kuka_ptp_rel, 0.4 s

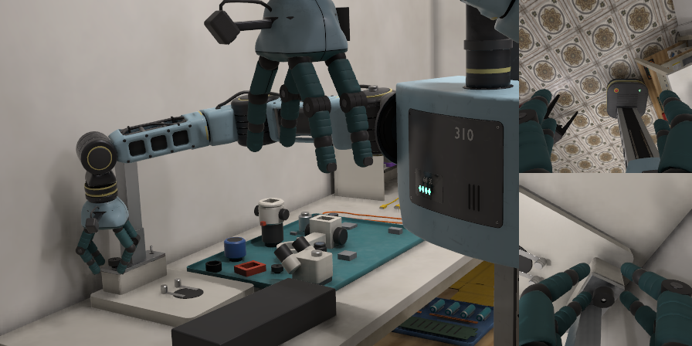R joints 82 77 -89 68 83 -86 24, 437 -601 85, -7 -12 -99, 84 -54 1, 32, tips 18 -24 131, 19 24 131, -19 25 131, -19 -24 131. L joints 132 34 -103 66 -62 115 -56, 494 237 430, 0 0 -100, 0 -100 0, 112, tips 19 66 131, 19 -66 131, -19 -66 131, -19 66 131. Torso joints 625. Base. Camera 887 901 567, -45 -87 -20, -88 47 -5

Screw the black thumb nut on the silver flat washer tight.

R: PTP_REL {A1 -0.91, A2 1.40, A3 0.75, A4 2.25, A5 -0.59, A6 1.17, A7 -5.46}
R: GRIP(32.1)
L: PTP_REL {A1 -0.05, A2 -0.06, A3 -0.02, A4 -0.11, A5 -0.02, A6 -0.01, A7 -0.06}
